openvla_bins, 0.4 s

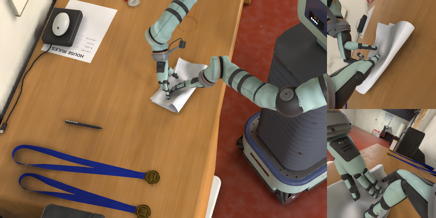R 32 -81 1745, 41 56 72, -34 83 -45, 56, tips 13 -8 104, 13 85 105, 5 36 62. L 110 -38 1741, 4 74 67, 92 23 -31, 25, tips 47 -87 63, 22 -121 81, 3 -129 86. Camera 2253, -6 -49 -87

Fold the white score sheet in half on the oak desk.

128 132 135 128 128 128 180 128 128 128 128 129 128 128 128 128 128 128 128 128 128 128 79 128 128 128 128 128 128 128 128 128
